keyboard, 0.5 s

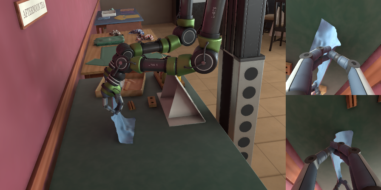R -194 588 1281, -3 100 -7, 100 3 2, 0, tips 0 -4 145, 12 0 145, -12 5 147. L -183 592 1102, -5 100 6, -93 -2 -38, 0, tips 0 -3 143, 12 -14 147, -12 -15 144. Base. Camera 743, -3 42 90, 100 7 0

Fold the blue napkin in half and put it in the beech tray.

R> d24 r29 w3 l1 L> d25 r30 w2 l1
